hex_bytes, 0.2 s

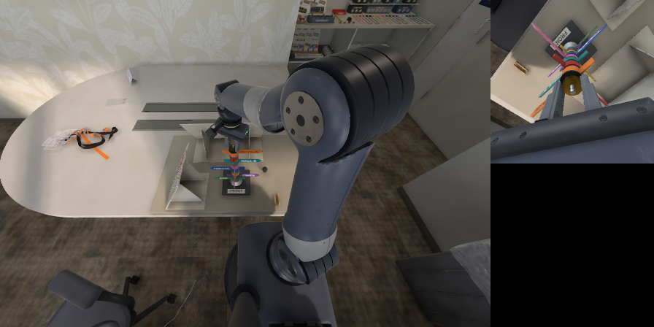R -47 496 412, -2 100 1, -89 -2 46, 27. Base. Head 0 56. Camera 818, 0 83 56, 100 0 0

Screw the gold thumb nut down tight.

8018048017FD7F7BDEC67800800800800800
